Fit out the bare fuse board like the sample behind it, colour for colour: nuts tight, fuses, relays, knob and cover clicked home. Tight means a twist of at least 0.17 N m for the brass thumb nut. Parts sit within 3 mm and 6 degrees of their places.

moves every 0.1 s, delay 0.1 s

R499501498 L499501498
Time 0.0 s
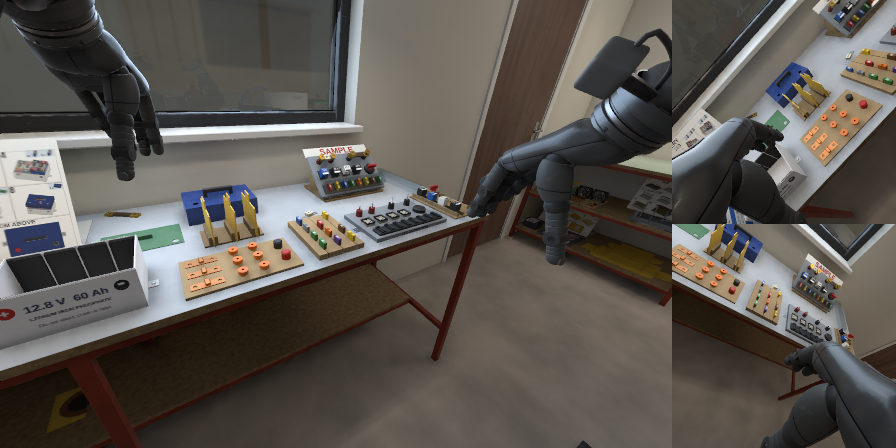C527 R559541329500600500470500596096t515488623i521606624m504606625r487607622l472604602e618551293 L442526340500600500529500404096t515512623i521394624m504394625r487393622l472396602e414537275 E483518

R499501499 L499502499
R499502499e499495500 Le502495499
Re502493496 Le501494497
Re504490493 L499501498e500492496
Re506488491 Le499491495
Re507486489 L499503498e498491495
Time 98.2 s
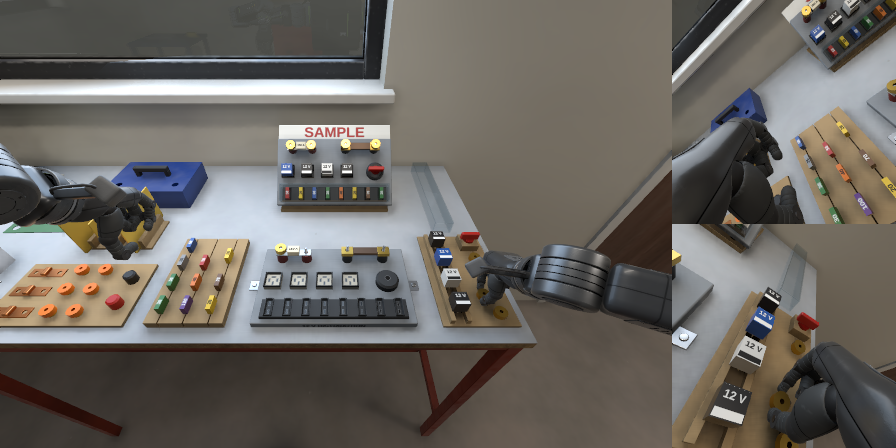C543 R577624331499600500517500599009t515529624i516563625m506544571r490540562l479540557e635561259 L419589334500600501499501400019t517477607i517429608m506457574r490460566l479461560e367557252 E500540

R500495500t501509498m500500497r500500497l500500498
R501488500m500500497r500500497l500500498
R500475501
R499461501m500500497r500501498l500501498
R486459504500498499500
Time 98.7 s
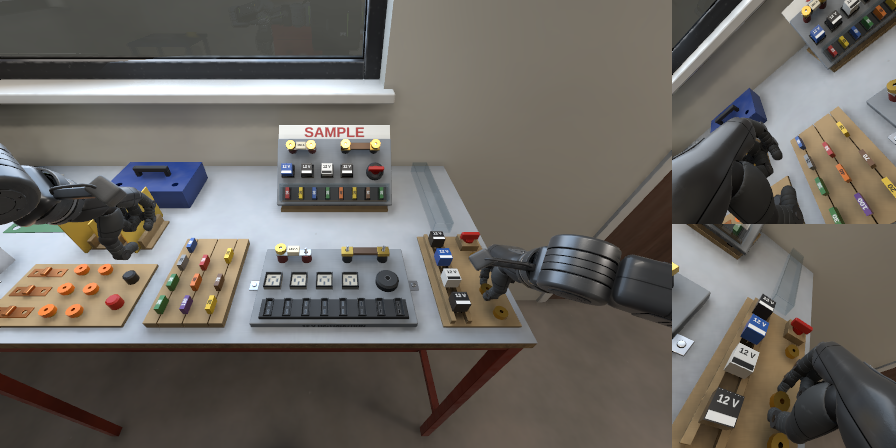C543 R577616332499600501517500599009t515529624i515563626m507544567r490540559l479540554e636559258 L419589334500600501499501400019t517477607i517429608m506457574r490460566l479461560e367557252 E500540

R467467508500495499500
R450481512499491500500t501510498m500501498r500501499l500501499e479493546
R443492514499490500500t501509498e475495550
R442497514500490500500e470496550
R443498513500490500500r499501499
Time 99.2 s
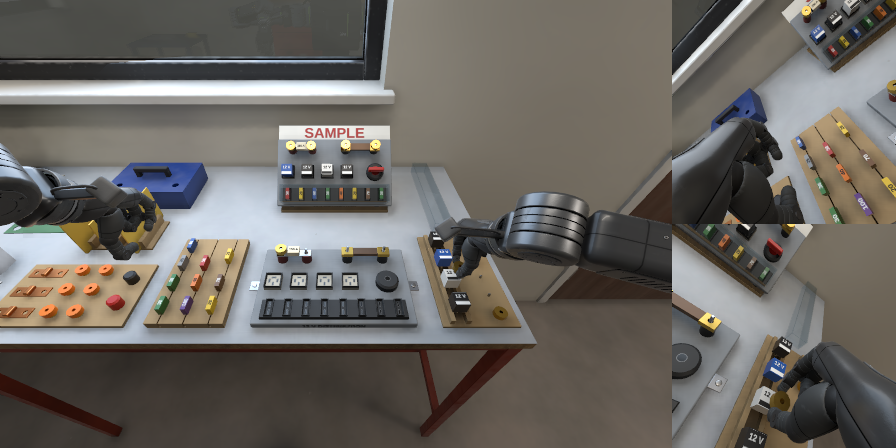C543 R555607337500600500504500600010t515529624i515563626m507545564r490542557l478542552e626557278 L419590334500600501499501400019t517477607i517429608m506457574r490460566l479461560e367557252 E500540

R443497513500490500500
R443498514500490500500
R441499515501490501500e457499540
R440498516501490501500
R440498516501490501500t501511497i502489497l500500499
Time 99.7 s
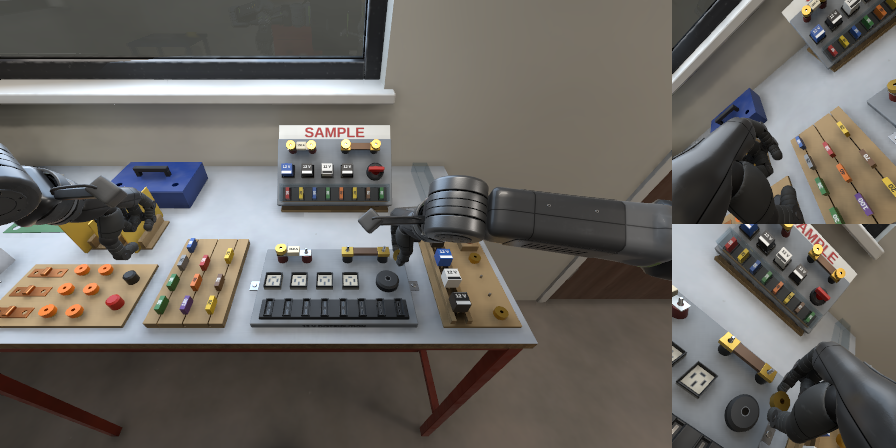C543 R527607344500600500488500599010t515529624i515563626m507545564r490542557l478542552e607556298 L419589334500600500499500400019t517477607i517429608m506457574r490460566l479461560e367557252 E500540

R443499515500490500500t501512497i502488496m500500499r500501499
R445499515500490500500t501514496i502486495e455500524
R445497514500490501500t501516496i502485495e454497521
R445495513501490501500t502518495i503484495
R445495511501490501500i503483494
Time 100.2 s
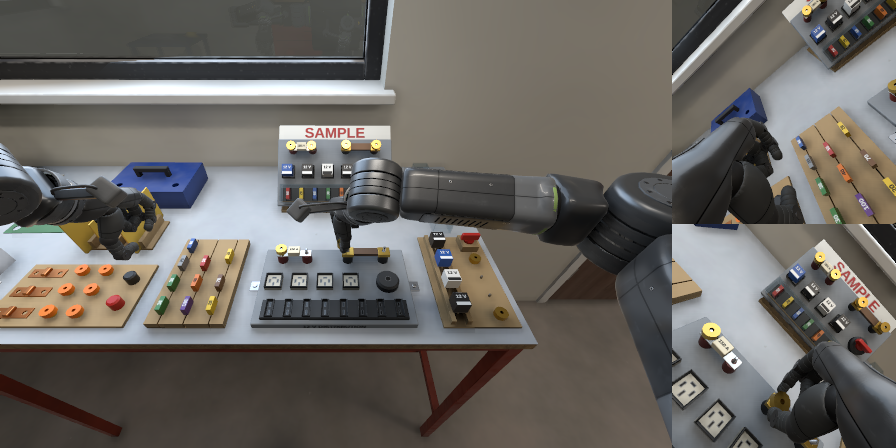C543 R500606351500600499471501596008t515530624i515562625m507545563r490543556l478542551e585556310 L419590334500600500499500400019t517477607i517429608m506457574r490460566l479461560e367557252 E500540

R453499509501491500500t501518494i503483494
R468508506501494500500t501517495
R484513503501497501500
R495513501
R501509500t501511497i501489497
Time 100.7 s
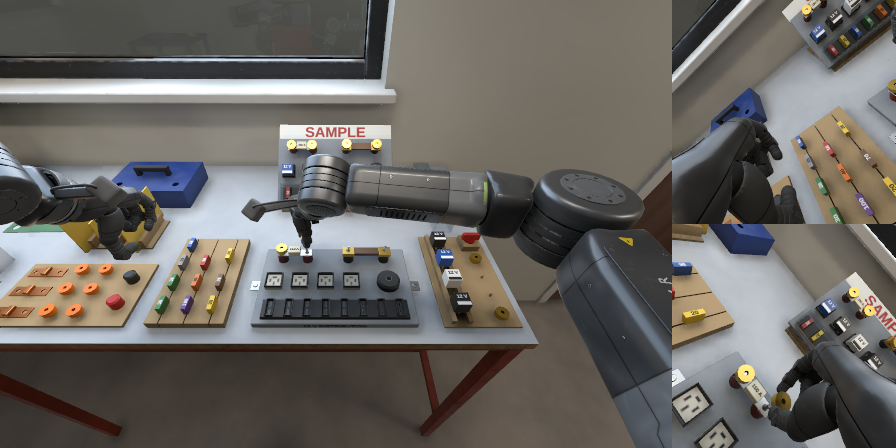C543 R485610355500600500463500593008t515531624i516562625m507545563r490543556l478542551e572559313 L420589334500600500499500400019t517477607i517429608m506457574r490460566l479461560e368557252 E500540

R501505499t501506498i500493498
Rm500500501r500500501
Rl501500501
Rt501508498m500500502r500499501l501499501
Ri501492498
R502498499t501509498
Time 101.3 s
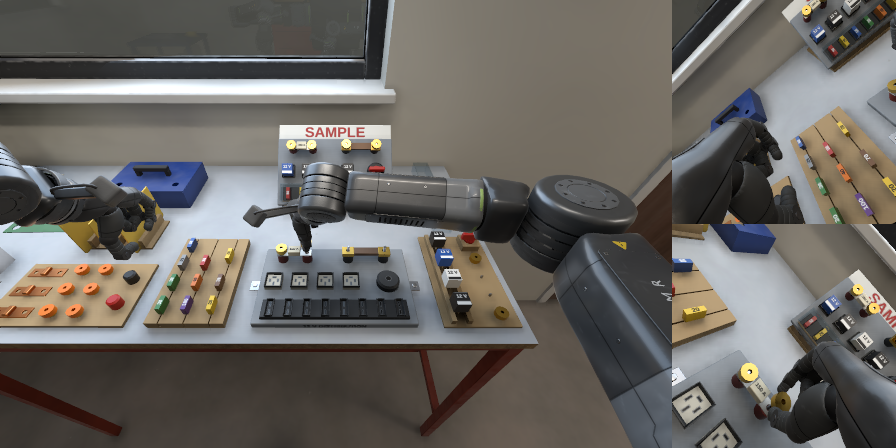C543 R485611355499600500463500593009t515530624i515562626m507545564r490542557l478541552e572560313 L420589334500600500499500400019t517477607i517429608m506457574r490460566l479461560e367557252 E500540

R502498498m500500499
R503497498i501491497r500501499l500501500
hold
R502498499
hold
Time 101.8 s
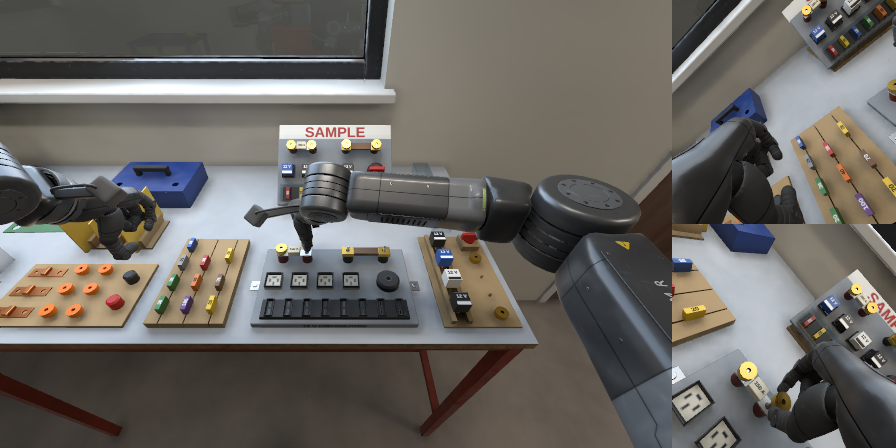C543 R485611354499600500463500593008t515530624i515562625m507545564r490543557l478542552e573560313 L420589334500600500499500400019t517477607i517429608m506457574r490460566l479461560e367557252 E500540

hold
R501500499
R500503499
R499505499
R499504499
R500503499
R500502499
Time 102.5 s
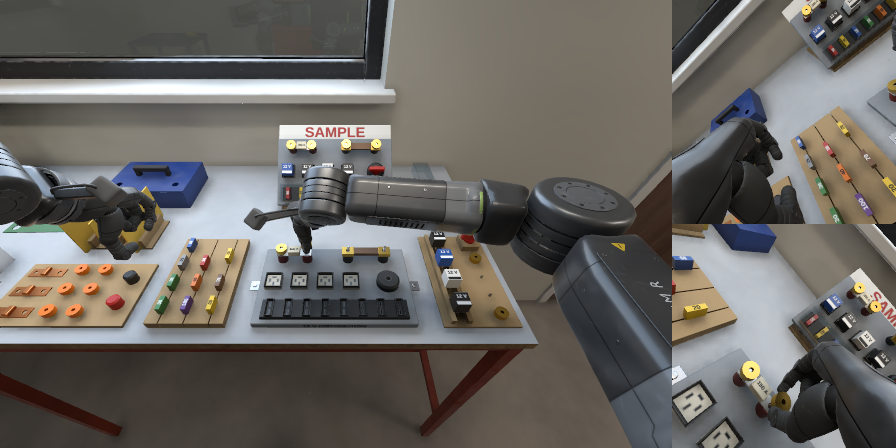C543 R485613354499600500463500593008t515530624i515562625m507545564r490543557l478542552e572561313 L420589334500600500499500400019t517477607i517429608m506457574r490460566l479461560e367557252 E500540

R500502498
R501502497
R502502497
R503502499
R502502500
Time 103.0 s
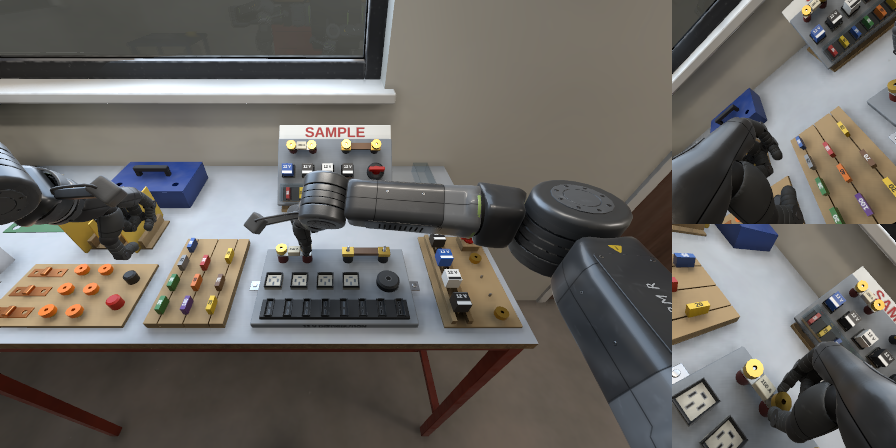C543 R485614354499600500463499593008t515530624i515562625m507545564r490543557l478542552e572562312 L420589334500600500499500400019t517477607i517429608m506457574r490460566l479461560e367557252 E500540

R501502501
R501501501t501510497i502490497
R501502500t501512497i502488497l500500499
R501502499500505500500t501514496i502487496r500500499
R501501499499519500500t501516496i502486496m500500499
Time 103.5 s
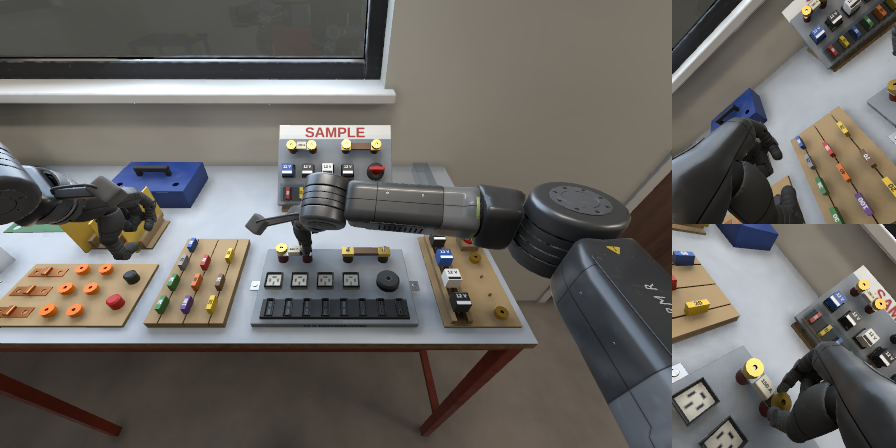C543 R485615355499600500463499593008t516530624i516561625m507545563r490543557l478542551e572562313 L420589334500600501499501400019t517477607i517429608m506457574r490460566l479461560e367557252 E500540

R501501499499532500500t501518495i502484495
R501501499499539500500
R501501499500540499500t501516495
R502500498500541499500t502514496i503485495
R502500498500536500500t501512496i502486495
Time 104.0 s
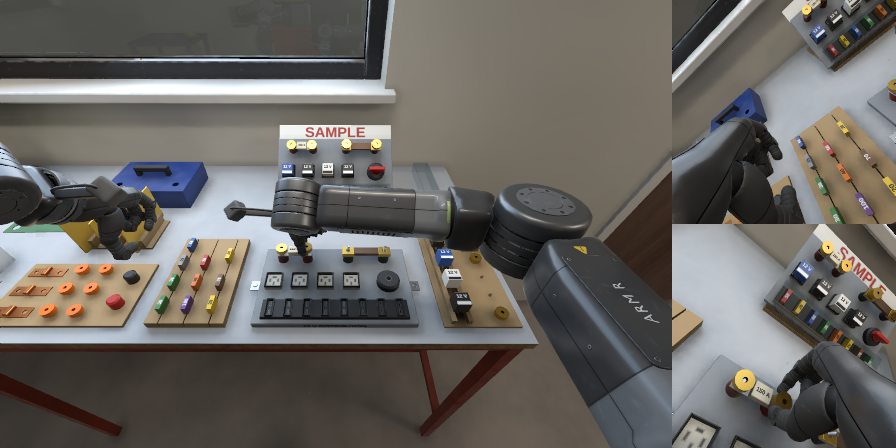C543 R485615355499600500515500599007t515531624i515562626m507545563r490543556l478542551e558564314 L420589334500600500499500400019t517477607i517429608m506457574r490460566l479461560e368557252 E500540

R502501497500522500500t501511497i502487496
hold
Rt503512497
hold
R501499499500500500500
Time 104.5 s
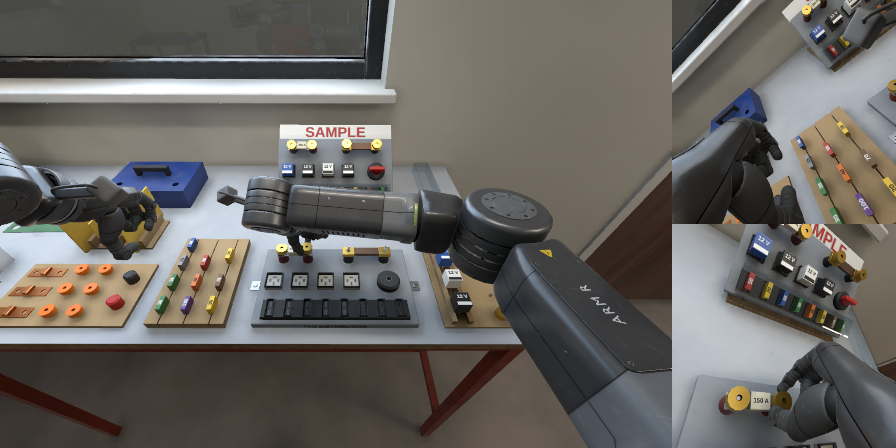C543 R485615354499600501540500592007t515531624i516563626m507545563r490543556l478542551e553565313 L420589334500600500499500400019t517477607i517429608m506457574r490460566l479461560e368557252 E500540

hold
hold
hold
R501499499
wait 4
Rt502507498i501492498
Rt500501500i500499500
Rt500499500i500501500
Rt500498500i500501500
Rt500498500i500502500
Rt500497500i499502500
Rt501492500i500508499m500499504r500498502l500499501
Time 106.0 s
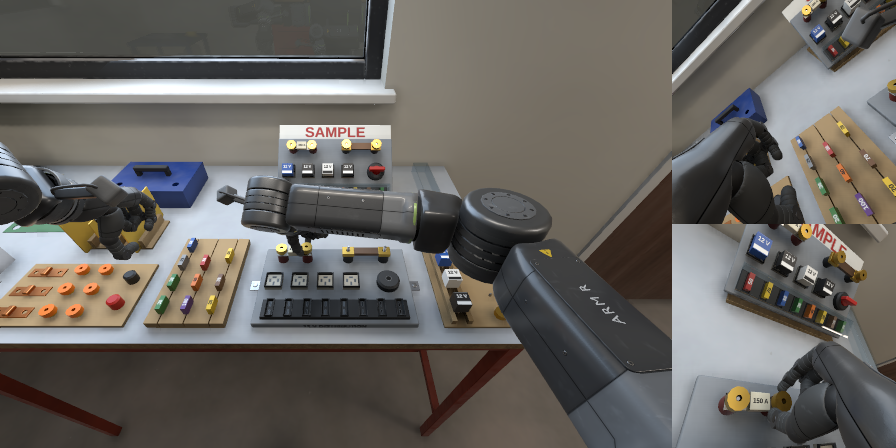C543 R485615355499600501540500592012t515528625i516565626m507545563r490543556l478542551e553565313 L420589334500600500499500400019t517477607i517429608m506457574r490460566l479461560e368557252 E500540

Rt501488500i500512499m500498507r500497504l501498505
Rt500491500m499499509r500498506l501499504
Ri500505500l501498504
Rm500501504r500500502l501498503
Rm500500502r500500502l501499503
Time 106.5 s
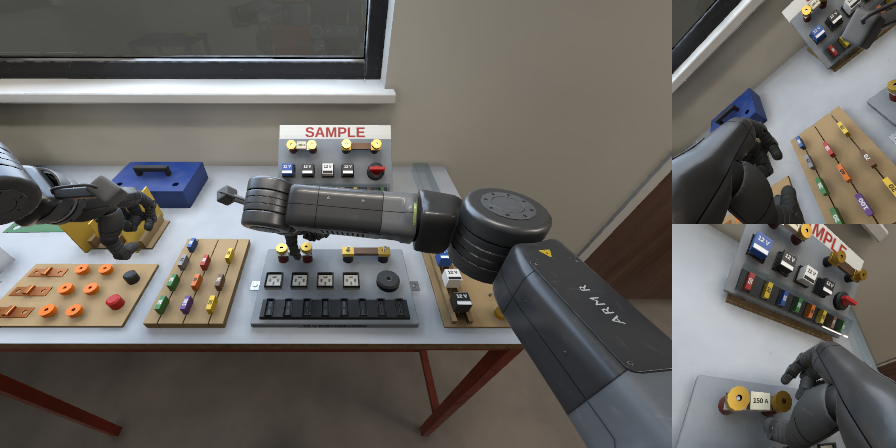C543 R485615355499600501540500591028t515517625i516576625m506544573r490540562l479538557e553565313 L420589334500600500499500400019t517477607i517429608m506457574r490460566l479461560e367557252 E500540

R501499503500496500500t500496500i499504500m500500502r500500502
R503500512499489499500t500492500i499508500r500500502
R501498516499483499500r500500502l500500501
R493494511499480499500i500504500r500500502l500500501
R487492510500479500500l500500501
R487494517500480500500
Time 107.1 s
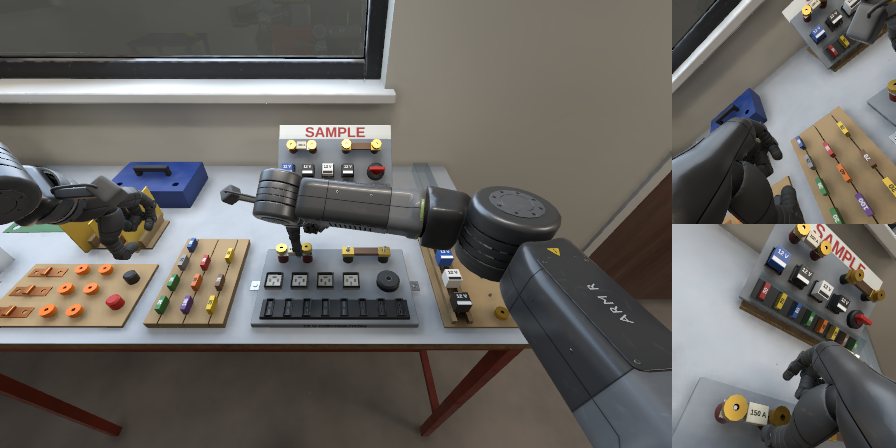C543 R483614360501600499519501598039t515510625i515584625m506543574r490540565l479539559e555564313 L420589334500600500499500400019t517477607i517429608m506457574r490460566l479461560e367557252 E500540

R497499523500483500500
R511505519
R522507508e520502500
R525504496501500501500e524500500
R523504490t493502500
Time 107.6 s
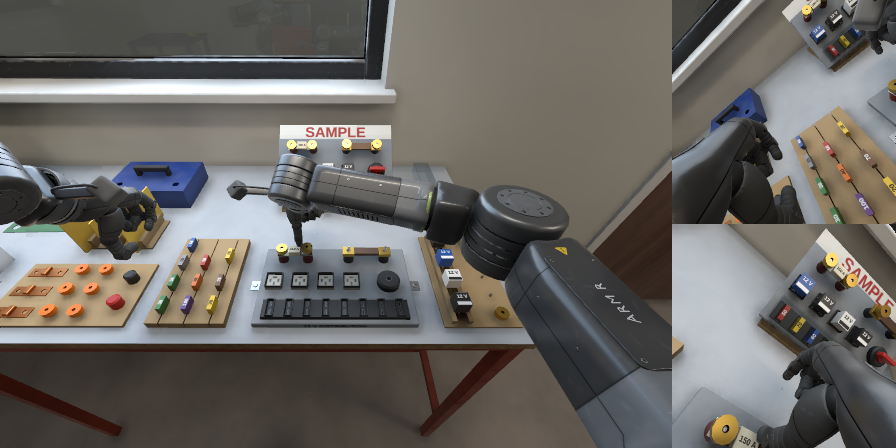C543 R485614367500600499500501600041t524508625i515584625m506543574r490540566l479539559e561564314 L420589334500600500499500400019t517477607i517429608m506457574r490460566l479461560e368557252 E500540

R518504487t488500500
R511504485t485496500
R503504485t476492500
R496504486t472487500
R492503488t470482500
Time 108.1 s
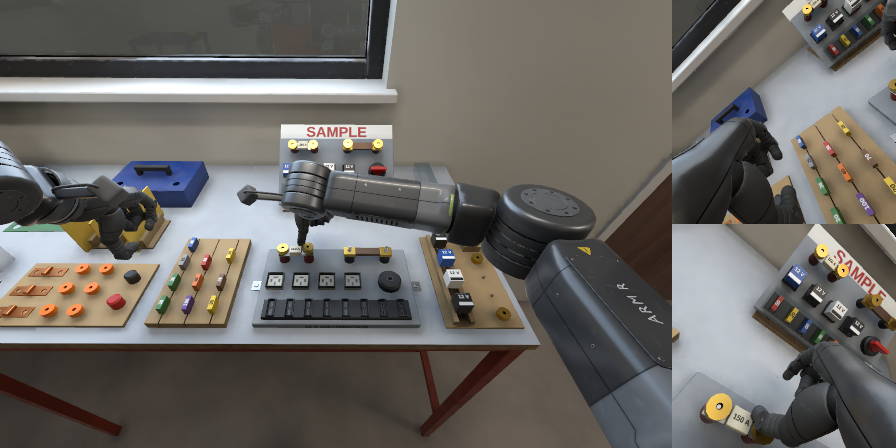C543 R487614362499600500502500600026t531523623i515584625m506543574r490540566l479539559e564564313 L420589334500600500499500400019t517477607i517429608m506457574r490460566l479461560e368556252 E500540

R492502491t471479499
R490497495t475484497
R488493505t494497499
R491494518t510505502
R501500524t514507503
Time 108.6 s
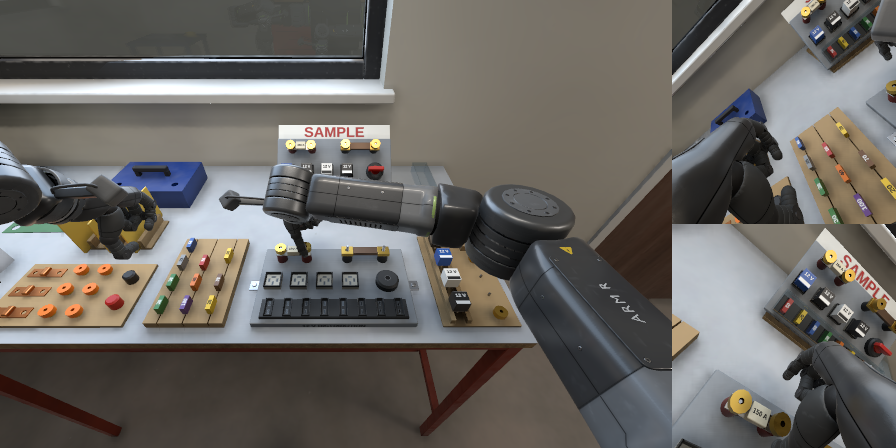C543 R481613361501600499501501600047t501502622i515584625m506543574r490540566l479539559e556564314 L420589334500600501499501400019t517477607i517429608m506457574r490460566l479461560e367557252 E500540

R514505517t511507502e506500500
R523507506t506507501
R526505495t502506500
R524504489t497506500
R518504486t490504500
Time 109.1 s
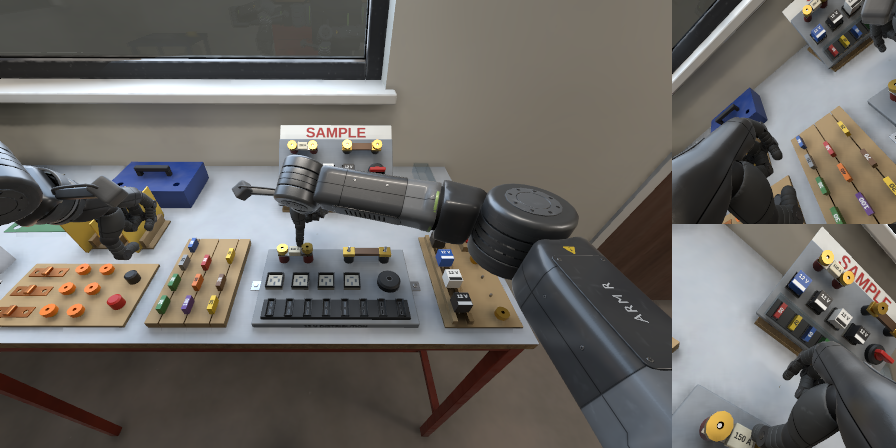C543 R487614366500600499501501600038t530511624i515584625m506543574r490540566l479539559e563564314 L420590334500600501499501400019t517477607i517429608m506457574r490460566l479461560e368557252 E500540

R511505486t486499501
R501505485t480494501
R495505486t477489501
R491505487t476484501
R490504490t477478501
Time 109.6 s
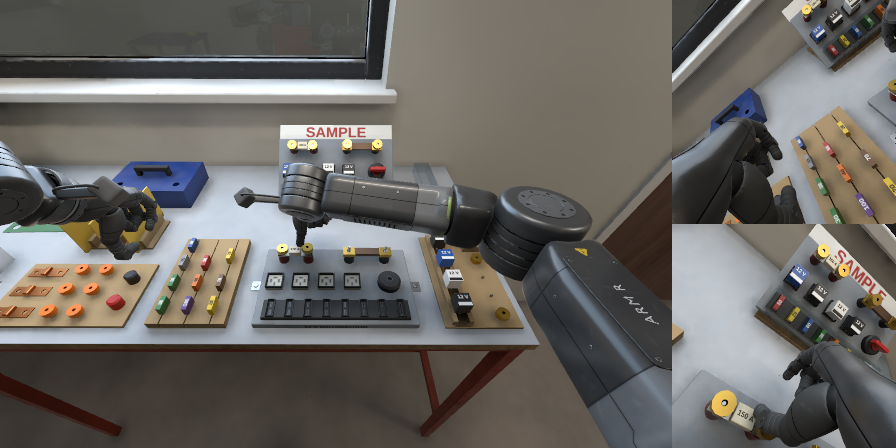C543 R486614361499600500502500600023t528526622i515584625m506543574r490540566l479539559e562565313 L420590334500600500499500400019t517477607i517429608m506457574r490460566l479461560e368557252 E500540

R489499492t475475500
R490497499t475471498
R496497514t478473497e485495501
R503500524t498493499
R512505520t513507503
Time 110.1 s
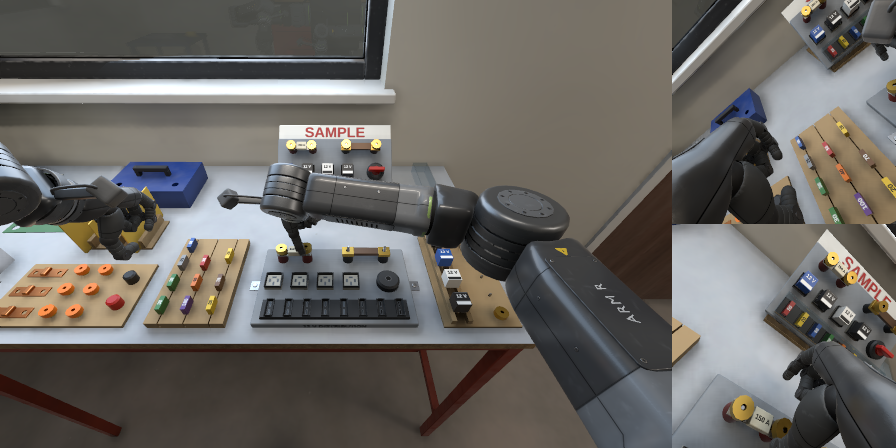C543 R481613364501600499501501600052t498497621i515584625m506543574r490540566l479539559e556563314 L420589334500600501499501400019t517477607i517429608m506457574r490460566l479461560e367557252 E500540

R519508508t515514503
R524509498t515519503
R522509492t512522501
R516510489t507523500
R507510489t501522499
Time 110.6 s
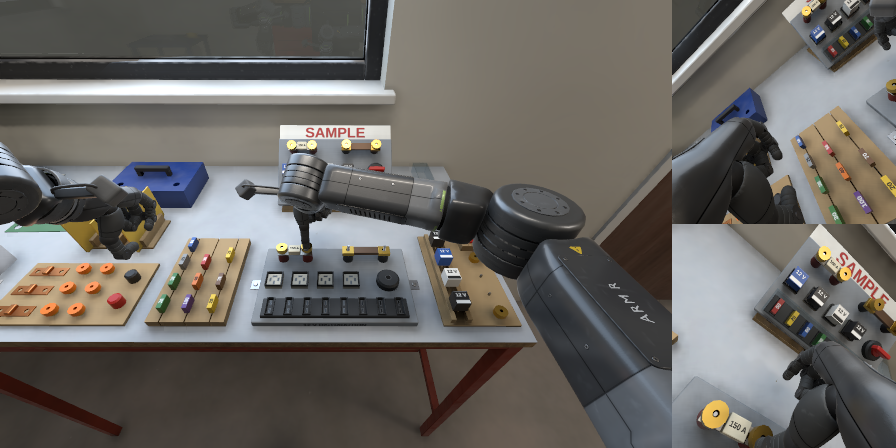C543 R488613365500600498500502600048t521501624i515584625m506543574r490540566l479539559e564564314 L420589334500600501499501400019t517477607i517429608m506457574r490460566l479461560e367557253 E500540

R498510489t497519499
R492510491t495517500
R488510493
R486508496t498510501
R485504497t500507501e485499500
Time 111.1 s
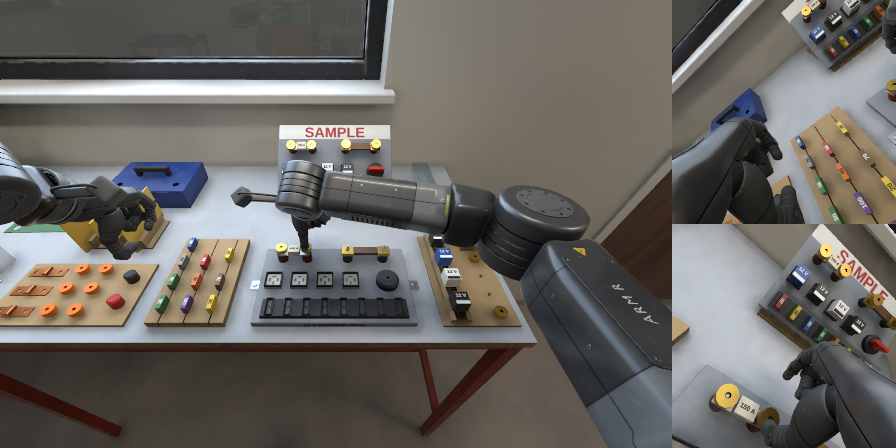C543 R485613361500600498500502600033t513516623i515584625m506543574r490540566l479539559e561564314 L419589334500600501499501400019t517477607i517429608m506457574r490460566l479461560e367557253 E500540

R486501504t504504501e485497500
R490501518t509502501e485497500
R500504525t511502501
R514507520t505498501
R522507506t500493500
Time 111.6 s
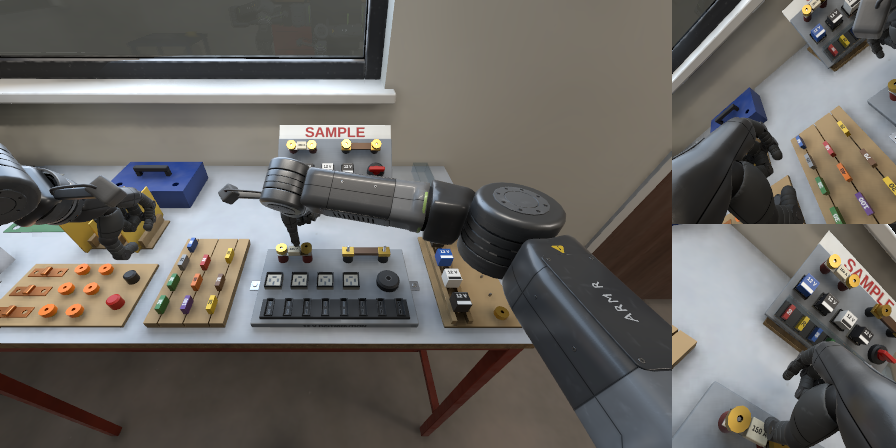C543 R482614366501600499500501600031t517518624i515584625m506543574r490540566l479539559e557564313 L420590334500600500499500400019t517477607i517429608m506457574r490460566l479461560e368557252 E500540

R525503495t498492500
R519498488
R512499484t494490500
R501500482t494486500
R491500483t497485500
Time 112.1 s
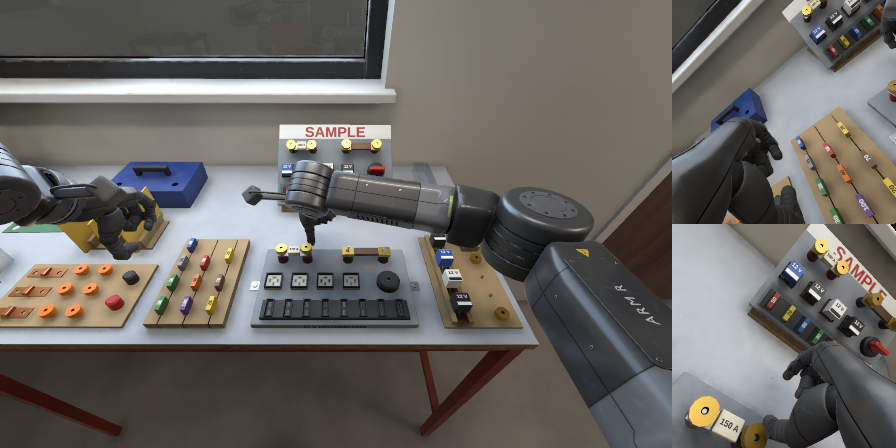C543 R490615364501600500501500600031t514518624i515584625m506543574r490540566l479539559e565565313 L420589334500600500499500400019t517477607i517429608m506457574r490460566l479461560e367556251 E500540

R485499486t500487500
R483499491t503491500
R483496495t505496500
R485492497t503504500e484493501
R488489503t502507500
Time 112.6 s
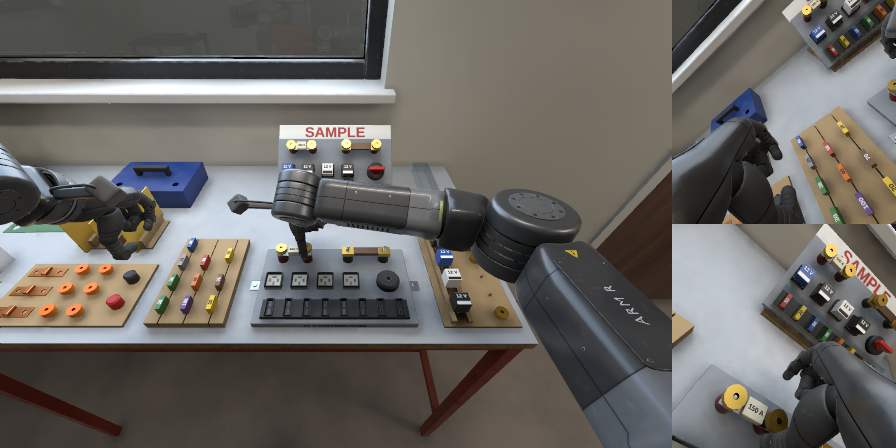C543 R483615360501600499500501600047t514502624i515584625m506543574r490540566l479539559e559565314 L420589334500600500499500400019t517477607i517429608m506457574r490460566l479461560e368557252 E500540

R494492516
R502499523
R513507519
R521510508
R524507496
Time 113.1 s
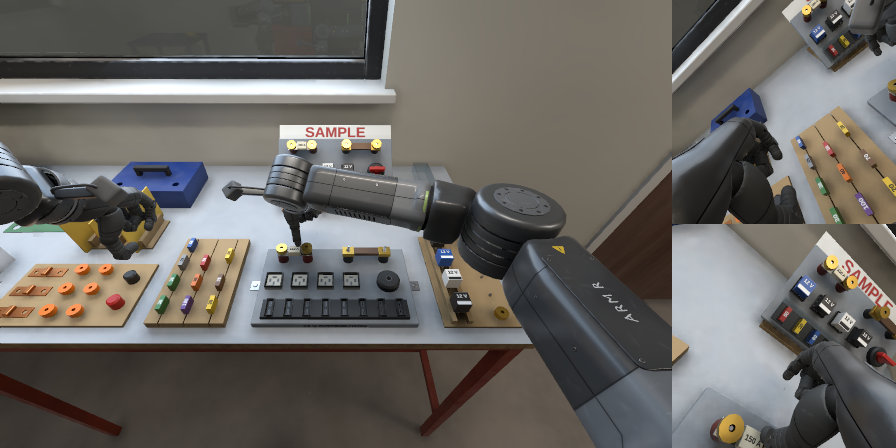C543 R483614367500600499500501600041t517507624i515584625m506543574r490540566l479539559e559564314 L420589334500600500499500400019t517477607i517429608m506457574r490460566l479461560e368556252 E500540

R523507489t495503500
R517507485
R510507484t485496501e508499500
R502507484t481490502
R498507486t477484502
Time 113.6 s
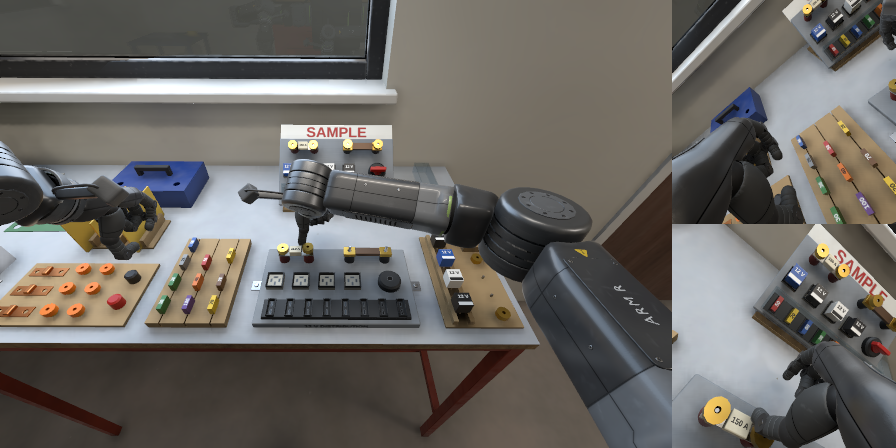C543 R488614363499600500502501600026t532523622i515584625m506543574r490540566l479539559e565564313 L420590334500600500499500400019t517477607i517429608m506457574r490460566l479461560e368557252 E500540

R499507488t476479501
R502507491t473474500
Rt474469499
Rt471465497
Rt470462495
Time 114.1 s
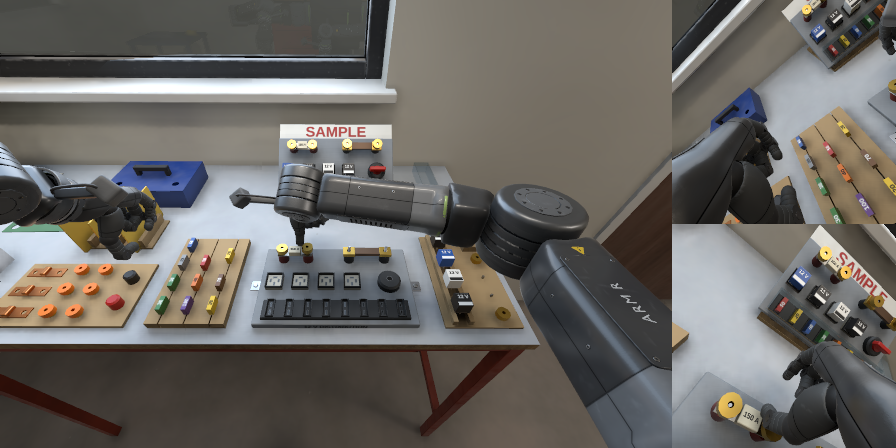C543 R485614361499600500502500600021t524527623i515584625m506543574r490540566l479539559e563564313 L420589334500600500499500400019t517477607i517429608m506457574r490460566l479461560e368556251 E500540

Rt468460493
Rt469460492
Rt472475491
Rt508507503
Rt520520507
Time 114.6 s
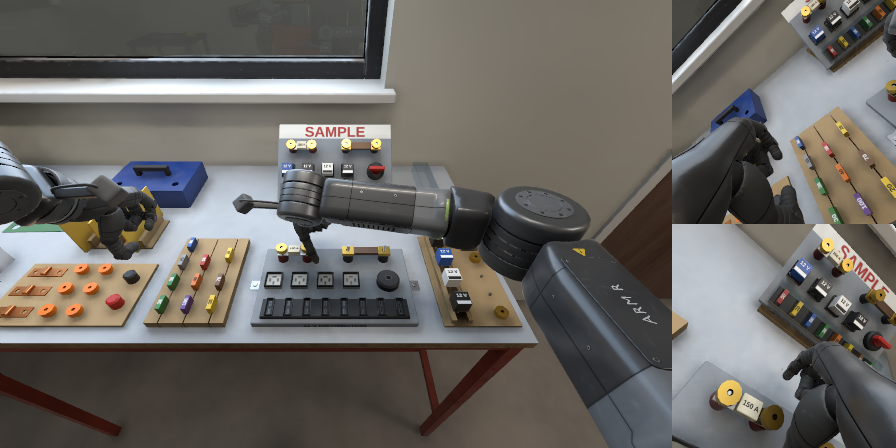C543 R487616360500600499501501600062t492487617i515584625m506543574r490540566l479539559e563565314 L420589334499600501499501400019t517477607i517429608m506457574r490460566l479461560e367556252 E500540

Rt520520506
Rt511513502
hold
R499498505t503504500
R490497518t502504500
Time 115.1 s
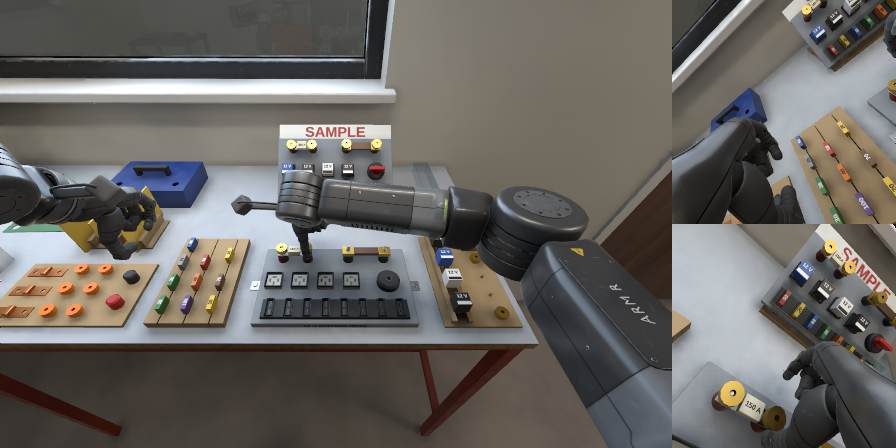C543 R486616360501600499500501600042t514506624i515584625m506543574r490540566l479539559e563565314 L420589334500600500499500400019t517477607i517429608m506457574r490460566l479461560e367557252 E500540

R487496527t502506500
R497496527t504512501
R513497521501498500500t503519501
R525498513501493501500t505526501
R529498503501488501500t501532500
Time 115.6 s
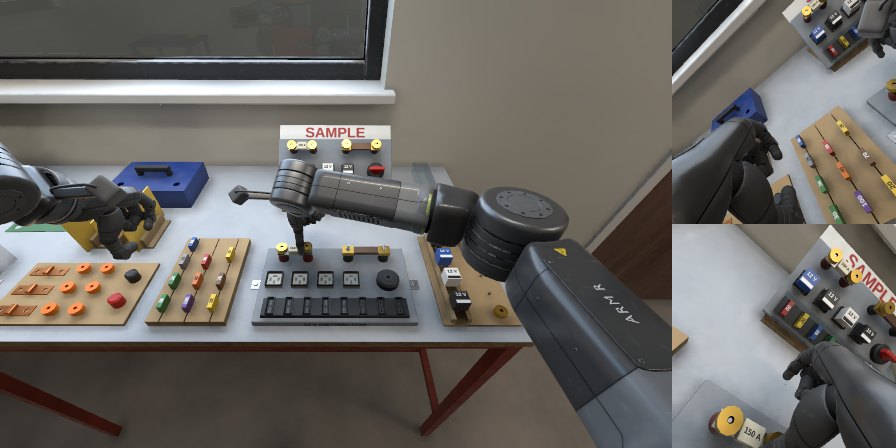C543 R485616367501600498497502600059t520490623i515584625m506543574r490540566l479539559e561565315 L420589334500600501499501400019t517477607i517429608m506457574r490460566l479461560e368557253 E500540

R525499491501483500500t495535499
R516498481501480499500t484509502i500496500e532497496
R501497475501478500500t483500502i500495500e520496497
R487498471499477501500t494489500i500491500
R486499476499478500500t498498500i500496500
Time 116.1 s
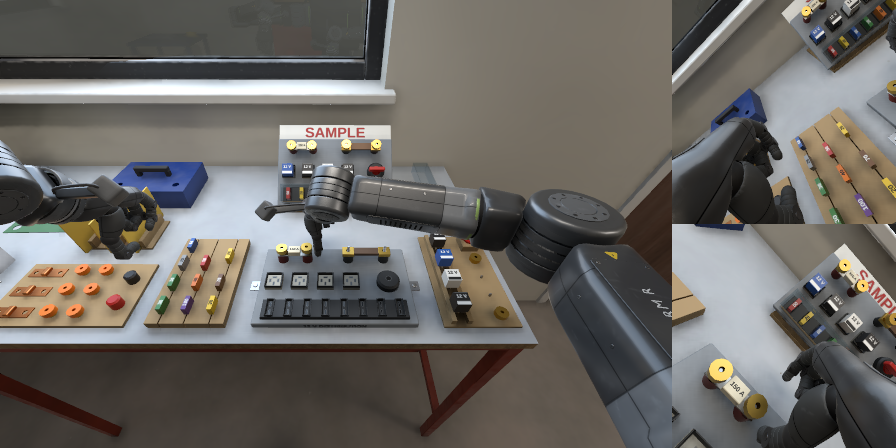C543 R489616358501600500468500595045t516502625i515580625m506543574r490540566l479539559e573565312 L420589334499600500499500400019t517477607i517429608m506457574r490460566l479461560e367557252 E500540

R494498486500481500500t500511500i501497500m500500499r500500499
Rt500502500i500497500m500500501r500500501
R502499498t500504500i500495500m500500501
Rt500506499i500495500r500500501
Rt500509500
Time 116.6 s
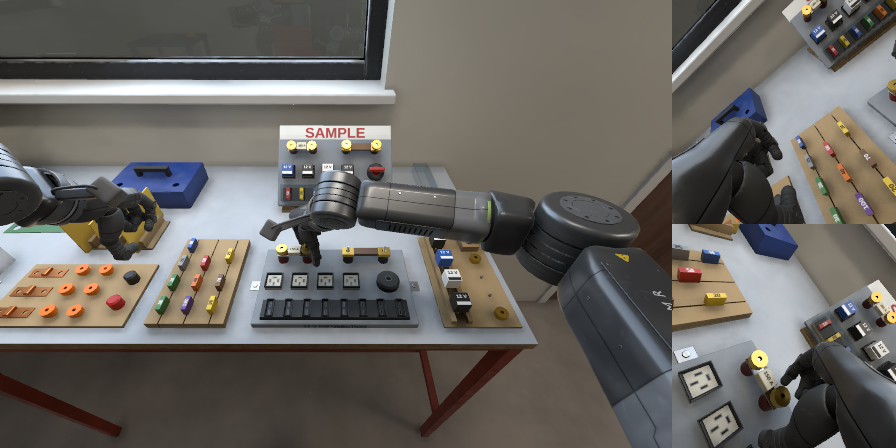C543 R486615353501600500449500586038t515505625i515573625m506543575r490540566l479539559e576565312 L420590334500600500499500400019t517477607i517429608m506457574r490460566l479461560e367557252 E500540

R501499499500499500500t500510500
R501499499t500512500
R501499499500500500500t500503499i500496499m500500499r500500499
R501499499t500508499i501490498m500500497r500500497l500501498
Rt500502500i499500500m500500499r500500499l500501500
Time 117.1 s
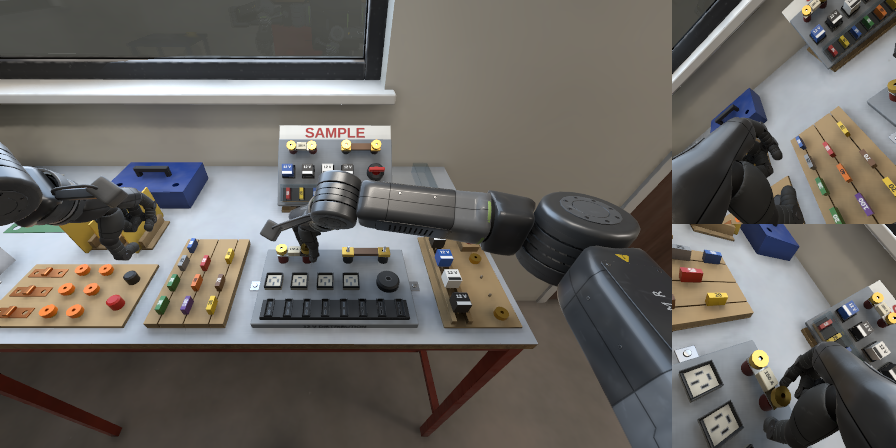C543 R486616353501600500449500586023t515519624i515570625m506543574r490540566l479539559e576565312 L419590334500600500499500400019t517477607i517429608m506457574r490460566l479461560e367557252 E500540

R495499506500504500500t500496500i500511500m500500501r500500501l500500501
R484500517500511501500t500488500i500520500
R478497521500518501500i500516500
R481493514500521501500i500506500
R491490512501521500500t500498500
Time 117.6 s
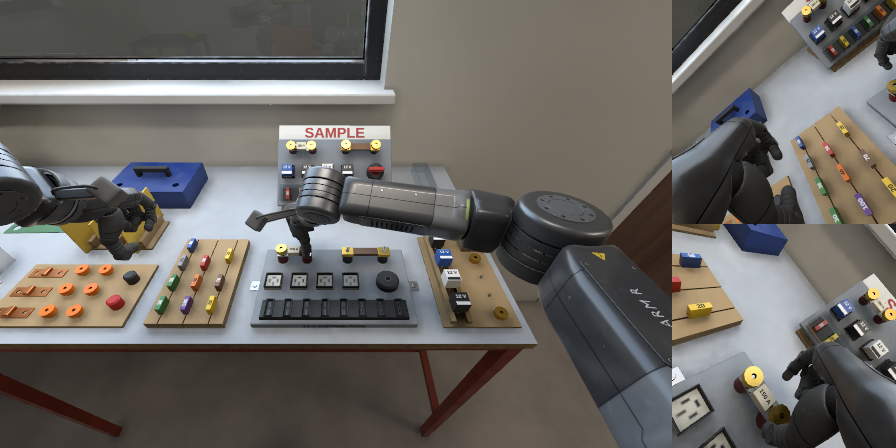C543 R480615359500600499463501593041t515509624i515586625m506543574r490540566l479539560e564565313 L419590334500600500499500400019t517477607i517429608m506457574r490460566l479461560e367557252 E500540

R500492520501521500500i500498500e476493502
R510498525501520500500t499500500e483495501
R521504520500519500500e496500500
R526507507500515500500t500501500e507502500
R525505495
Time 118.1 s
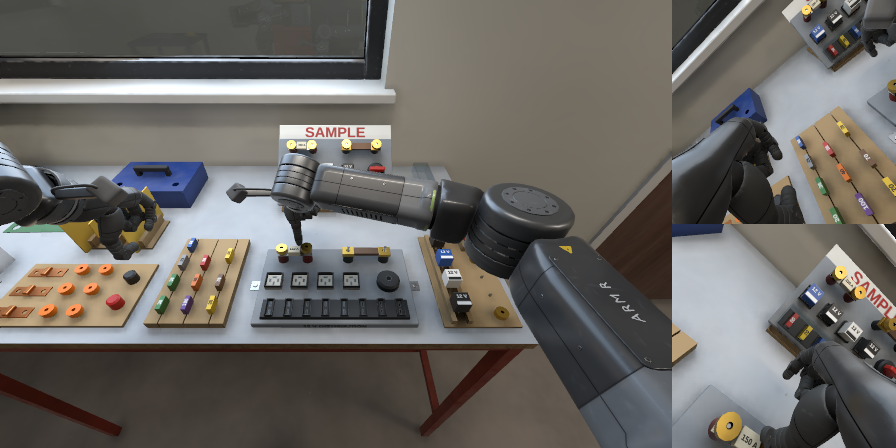C543 R484614368500600499496500600039t516510624i515585625m506543574r490540566l479539560e560564313 L420589334500600500499500400019t517477607i517429608m506457574r490460566l479461560e368557252 E500540

R519502488t498498500
R512502484500500500500t496495500
R502502482t495491500
R491502482t498489500
R485501485t501488500
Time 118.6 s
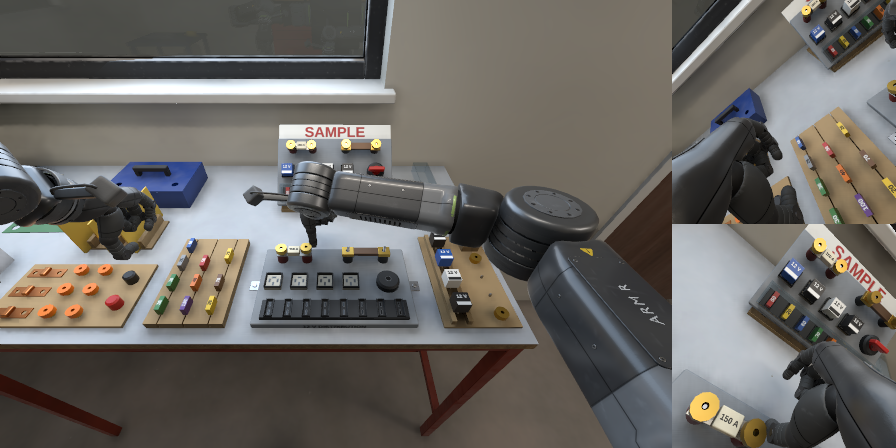C543 R489615363500600500501500600034t511514624i515585625m506543574r490540566l479539560e565565313 L420589334500600500499500400019t517477607i517429608m506457574r490460566l479461560e367556251 E500540

R482501490
R482497494t507496501
R483492498t507500501
R488490505t503504500
R496493518t501505500
